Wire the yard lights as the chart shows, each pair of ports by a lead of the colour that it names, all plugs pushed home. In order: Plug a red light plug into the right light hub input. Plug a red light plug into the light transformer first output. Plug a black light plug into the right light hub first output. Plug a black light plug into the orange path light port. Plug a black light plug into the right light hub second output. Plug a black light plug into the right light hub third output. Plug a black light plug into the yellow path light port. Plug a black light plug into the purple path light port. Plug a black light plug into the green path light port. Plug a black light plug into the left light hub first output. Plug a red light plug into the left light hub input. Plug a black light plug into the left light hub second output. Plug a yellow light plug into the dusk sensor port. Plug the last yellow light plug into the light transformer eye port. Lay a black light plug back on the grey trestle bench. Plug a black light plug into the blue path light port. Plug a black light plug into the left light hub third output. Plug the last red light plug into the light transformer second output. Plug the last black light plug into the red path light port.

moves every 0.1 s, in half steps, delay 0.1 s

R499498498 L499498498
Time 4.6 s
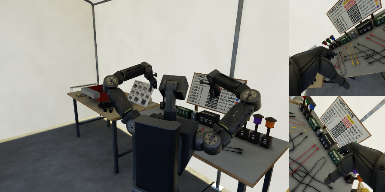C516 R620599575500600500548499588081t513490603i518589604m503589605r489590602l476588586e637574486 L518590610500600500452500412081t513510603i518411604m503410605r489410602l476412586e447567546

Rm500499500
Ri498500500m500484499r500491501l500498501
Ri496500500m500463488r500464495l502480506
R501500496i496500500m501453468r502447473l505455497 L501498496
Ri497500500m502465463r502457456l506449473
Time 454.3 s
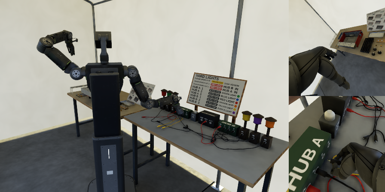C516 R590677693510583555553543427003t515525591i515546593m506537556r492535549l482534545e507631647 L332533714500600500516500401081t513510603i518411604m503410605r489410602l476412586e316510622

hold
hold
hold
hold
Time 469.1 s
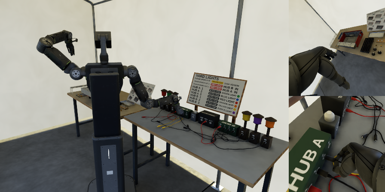C516 R590677693512582556552543426000t513533590i515548592m506538553r491536548l482535543e507631648 L332533714500600500516500401081t513510603i518411604m503410605r489410602l476412586e316510622

R511500509t503509495i502491495m500500499
R512500511
R514498510
R514500510
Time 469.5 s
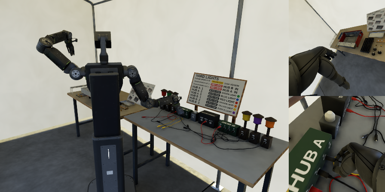C516 R591677694512582556552543426000t513533590i516548591m506538552r491536547l482535543e508630649 L332533714500600500516500401081t513510603i518411604m503410605r489410602l476412586e316510622

R513498508
R514498512
R515498514
R517500515
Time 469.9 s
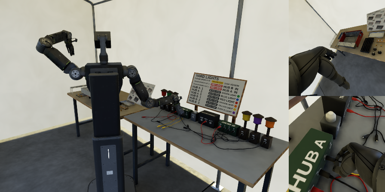C516 R591677694512582556552543426000t513533590i516548591m506538552r491536547l482535543e508630649 L331533714500600500516500401081t513510603i518411604m503410605r489410602l476412586e316510622

R504502501500500500500
hold
hold
R505502503
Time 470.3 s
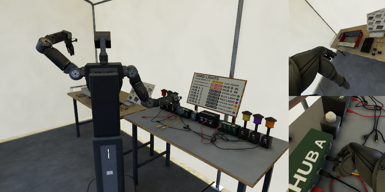C516 R591677694512582556552543426000t513533590i516548591m506538552r491536547l482535543e508630649 L332533714500600500516500401081t513510603i518411604m503410605r489410602l476412586e316510622

hold
hold
R501498497
R496498495
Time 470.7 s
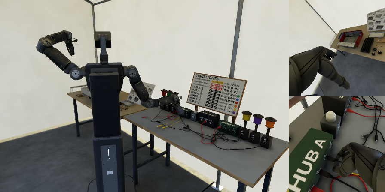C516 R591677694512582556552543426000t513533590i516548591m506538552r491536547l482535543e508630649 L332533714500600500516500401081t513510603i518411604m503410605r489410602l476412586e316510622

R494498494
R494498494t502508496i501492496
R494498494t501505497i500495497
Rt501506496i500494497
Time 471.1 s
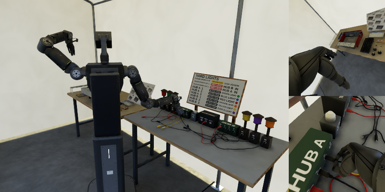C516 R591677694512582556552543426000t514533591i516547592m506538552r491536547l482535543e507631648 L333533715500600500516500401081t513510603i518411604m503410605r489410602l476412586e316510622

Rt501508496i501493497
Rt501509495i502492496
hold
Rt501510494i501491494
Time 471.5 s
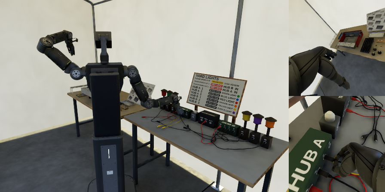C516 R590677694512582556552543426000t515533591i516547592m506538552r491536547l482535543e507631648 L332533714500600500516500401081t513510603i518411604m503410605r489410602l476412586e316510621

hold
hold
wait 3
Rt501505497i501496497m500499502r500500501l500499501
Rt500495499i499505499m500498506r500499503l500499503
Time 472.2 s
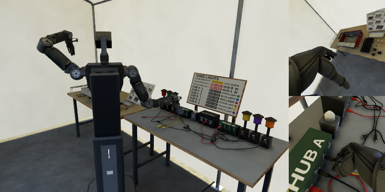C516 R590677694512582556552543426000t514533591i516547592m506538552r491536547l482535543e507631648 L332533715500600500516500401081t513510603i518411604m503410605r489410602l476412586e316510621

Rt500488500i498511499m500500507r500498507l501497505
Rt500486501i498512500m500500508l501498506
hold
Rt500496500i500502501r500500502
